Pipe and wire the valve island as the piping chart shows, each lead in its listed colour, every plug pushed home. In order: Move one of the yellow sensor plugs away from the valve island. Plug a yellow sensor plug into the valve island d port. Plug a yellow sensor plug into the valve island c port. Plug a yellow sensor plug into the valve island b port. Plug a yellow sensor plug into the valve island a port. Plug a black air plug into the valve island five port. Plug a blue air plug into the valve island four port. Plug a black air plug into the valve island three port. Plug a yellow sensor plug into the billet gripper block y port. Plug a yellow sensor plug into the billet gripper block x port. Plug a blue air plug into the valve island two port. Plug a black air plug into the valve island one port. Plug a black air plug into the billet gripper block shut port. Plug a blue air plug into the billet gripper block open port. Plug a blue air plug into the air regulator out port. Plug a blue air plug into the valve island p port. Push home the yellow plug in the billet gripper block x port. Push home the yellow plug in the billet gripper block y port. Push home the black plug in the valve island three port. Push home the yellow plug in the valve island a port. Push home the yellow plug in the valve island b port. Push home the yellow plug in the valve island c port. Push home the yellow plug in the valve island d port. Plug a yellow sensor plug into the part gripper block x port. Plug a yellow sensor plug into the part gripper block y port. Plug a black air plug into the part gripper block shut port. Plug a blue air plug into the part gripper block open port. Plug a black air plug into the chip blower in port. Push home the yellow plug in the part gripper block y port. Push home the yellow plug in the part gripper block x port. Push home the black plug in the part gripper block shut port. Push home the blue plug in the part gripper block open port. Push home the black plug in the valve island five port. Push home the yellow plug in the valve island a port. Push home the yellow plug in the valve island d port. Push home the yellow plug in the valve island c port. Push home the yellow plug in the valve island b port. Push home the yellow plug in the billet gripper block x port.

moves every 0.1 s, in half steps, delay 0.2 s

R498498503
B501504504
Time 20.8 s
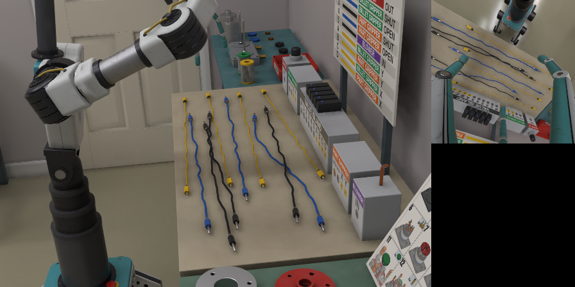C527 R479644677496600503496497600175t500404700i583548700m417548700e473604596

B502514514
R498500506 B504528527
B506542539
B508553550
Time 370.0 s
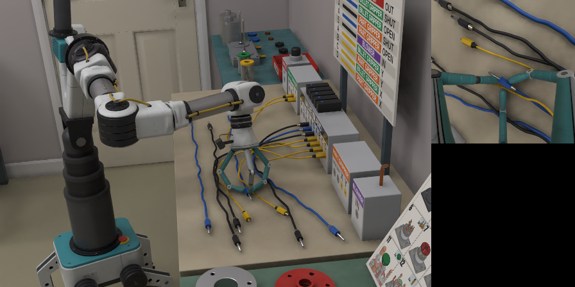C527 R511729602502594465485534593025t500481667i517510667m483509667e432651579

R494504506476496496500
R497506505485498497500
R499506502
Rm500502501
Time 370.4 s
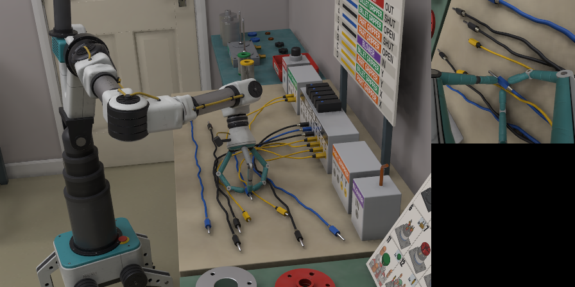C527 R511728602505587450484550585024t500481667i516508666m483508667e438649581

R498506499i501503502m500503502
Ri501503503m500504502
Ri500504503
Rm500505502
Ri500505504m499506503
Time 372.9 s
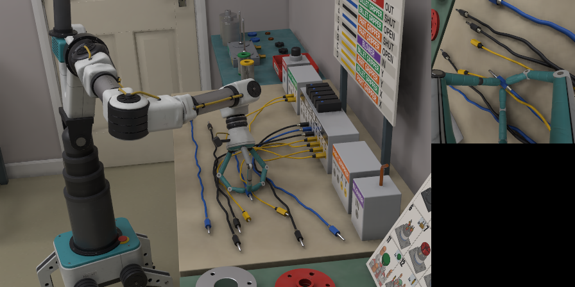C527 R511728601506586449483552584015t500487665i513506666m486507667e438649581

R496468502t500503499i493498497m508497496
R497462501t500503499i492497497m509496496
R497466501t500504498i491497496m509496495
R499472502t500504498i490496495m510495495
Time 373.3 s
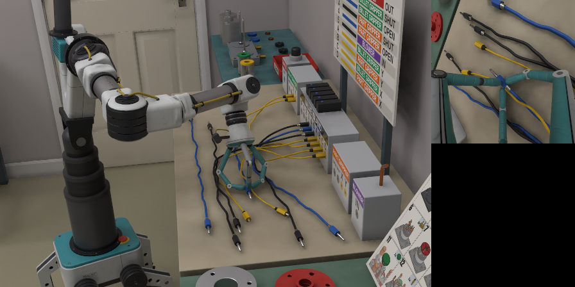C527 R511725601507586449483552584013t500489665i513505667m487507667e437649581

Rt500504498i488496494m511495494
Rt500504499m512495494
R496496502t500504498i487495493m513495493
Rt500503499i488496494m512495494
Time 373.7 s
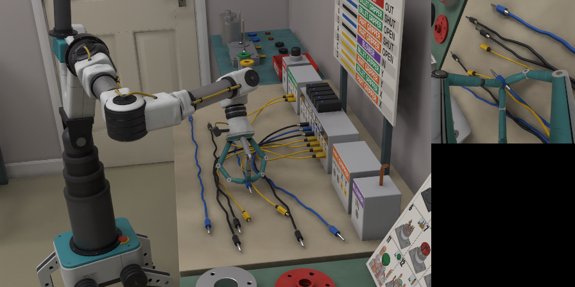C527 R511720601507586449483552584011t500492663i513504667m487505667e436649581

Rt500502500i488496495
Ri489497495m511496494
Rt500501501m510496495
Rt500500501i491498496m509497495
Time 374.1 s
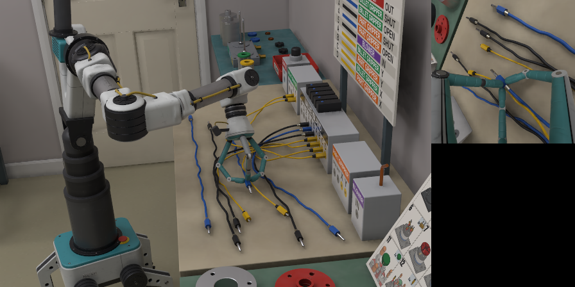C527 R510720601507586449483552584009t500493663i512504667m487505668e436649581

R498494506500496500500i492498496m509497496
R499490516500492500500i492498497m508498496
R502484533498484499500t500499501i493499497
R503476550497478498500m507498496
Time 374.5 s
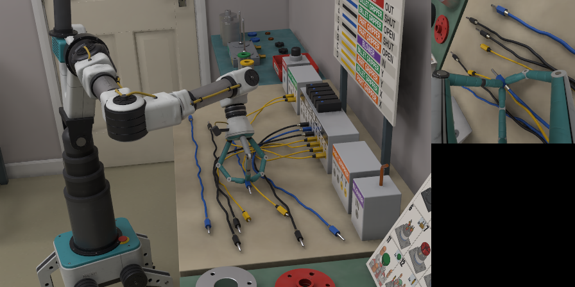C527 R510720601507586449483552584010t500493664i512504668m487505669e436649581

R505468568494470498500i494500497
R504462580492464497500t500499501
R506458588492460497500
R506458591493458496500
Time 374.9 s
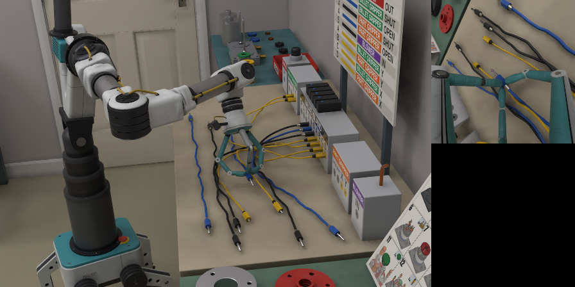C527 R512716608514585448473553580011t500492665i512504668m487505669e439648582

R508460592493458496500m507499497
R509466590495458497500
R513474588497458498500
R518482589498458499500
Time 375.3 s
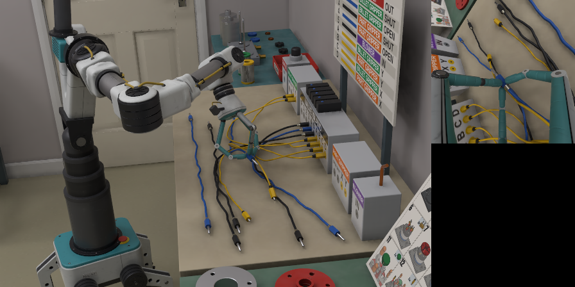C527 R515710624528582450456558569011t500491665i512504668m487505669e446645585

R520490588498458499500m505498497e538480523
R522496589498458499500i494499497e538478523
R521498587500458500500
R521500587500458500500i493499497m506498497
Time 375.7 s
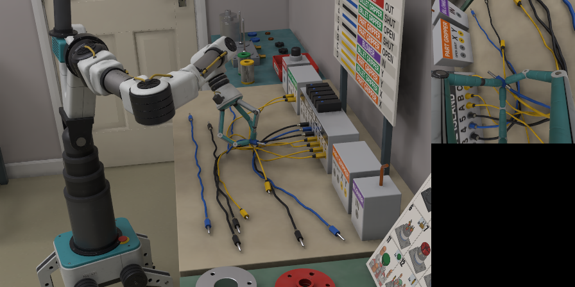C527 R519706640541580457441559554010t500491665i512504669m488506668e453642589

R521500587500458500500t500501500
R521500587500456500500
R521500584497458501500
R524502579493460500500m505497497
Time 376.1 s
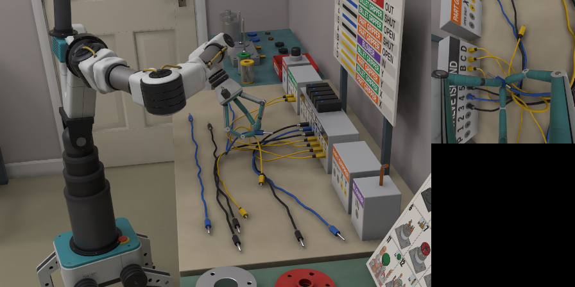C527 R525707656550580468429560537010t500491665i513504669m489506668e460638594

R526504573486466500500i493500496
R529508568480470501500t500500501m504497498e554476553
R529510561474472499500
R531510554469476499500t500499501
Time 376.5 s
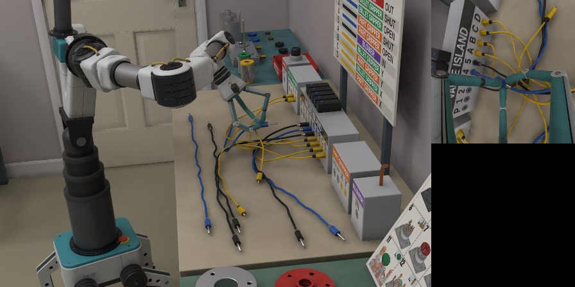C527 R530707671557579477422561517010t500491665i513504669m489506668e466636600

R530510552465476498500i494501497m504498498
R530512552464478500500m503499498
R532514550464478500500
R533514548467480499500m504498498
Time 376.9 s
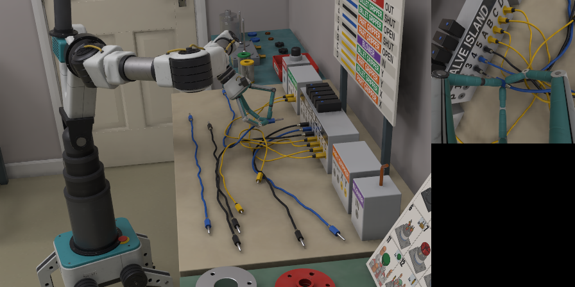C527 R536709681561575473421561494011t500491666i513504669m488506668e477631613

R536514543469482499500t500501500m505497498e539494572
R540516537475484498500t500501499i493499496e530492563
R541518525484488499500e519498547
R539518517491494499500i494499496e513506531
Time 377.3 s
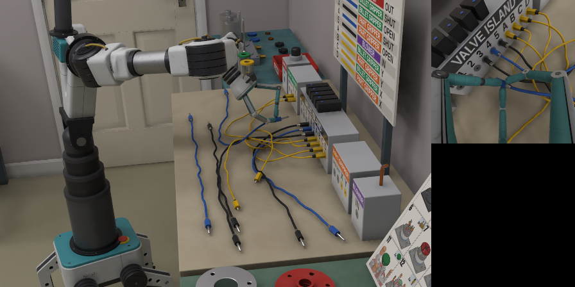C527 R542712689564569466423558471011t500490666i512505669m487506668e486630628

R530516508m506498497
R524512504t500501500i493498497m507498497
R512504503500498500500
hold
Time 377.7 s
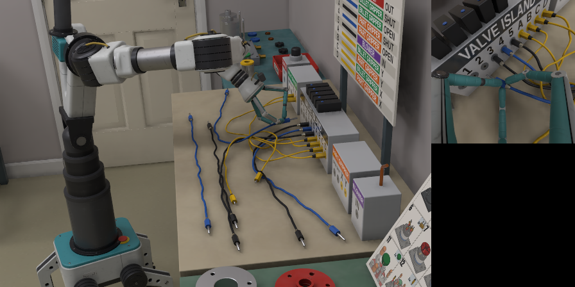C527 R549715692566565464425555463011t500491665i512505668m487505669e490629635

Ri493498496
hold
Rt500499500i494499496m506499497
Rt500499501i494499497
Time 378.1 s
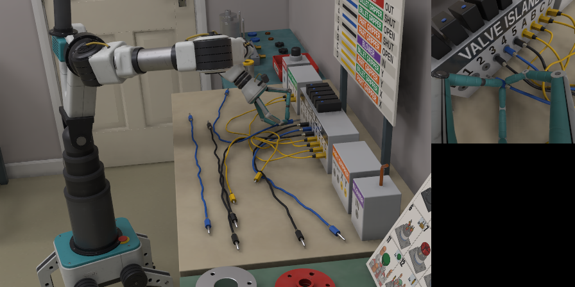C527 R551716693566566464425555462010t500492665i512505669m487505669e490630635

Rm506499498
Rt500501500m507498497
hold
hold
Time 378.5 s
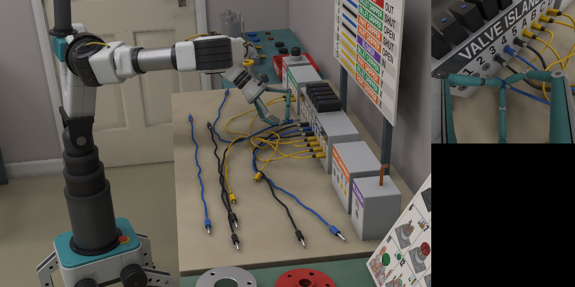C527 R551716693567566464425555462011t500491666i512505668m487506668e490630635

hold
R499496497m506499497
R502494494t500499500
R506490487
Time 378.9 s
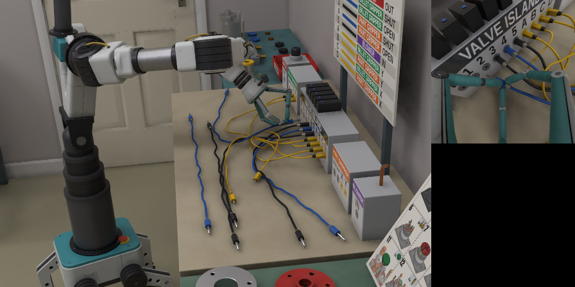C527 R551716693567566464425555462010t500492666i512505669m488506669e490630635

R507488486m505499498
R510488485m506498497
R509492489t500501500i493498496m507497496
R509494494t500502500m508497496
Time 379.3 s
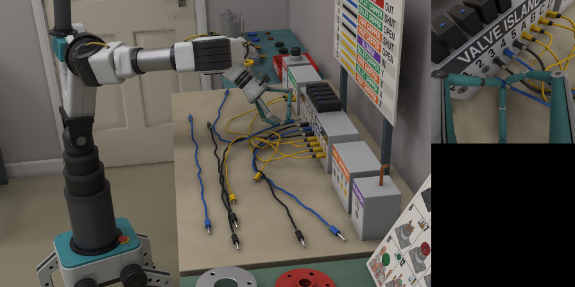C527 R552715691566566464425555462011t500491666i512505669m488506668e489630633

R506496499i492498496
hold
Ri493498497m507498497
Rt500499500i494499497
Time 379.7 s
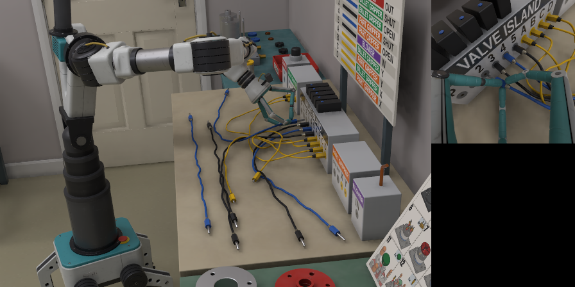C527 R554715689566566464425555462010t500492666i512505668m487505668e488630632

Rm506499497
Rt500498501i495500498m505499498
Rt500499501
Rt500501500i494499497m506498497
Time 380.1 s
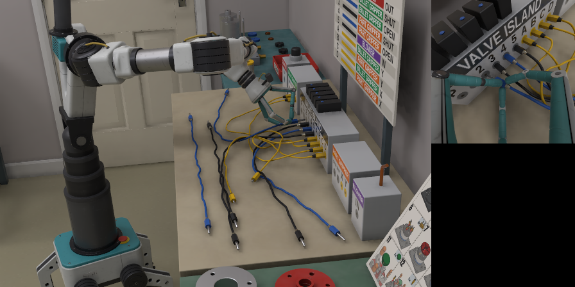C527 R554714689566566464425555462011t500491666i512505669m488505668e488630632

hold
R499498502
R499498504
R501498506t500499500m506499497
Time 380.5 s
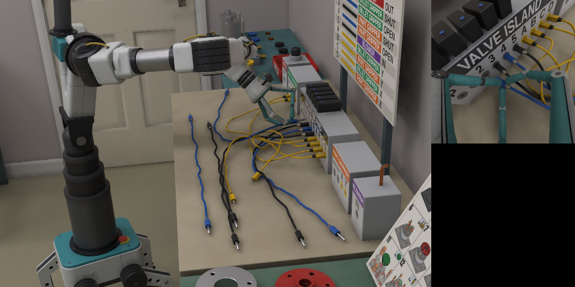C527 R554714690566566464425555462011t500491666i512505669m488505668e488630632

R501498506
R504498505
R504498505t500501500
R507498504t500502499i493498496m507498496
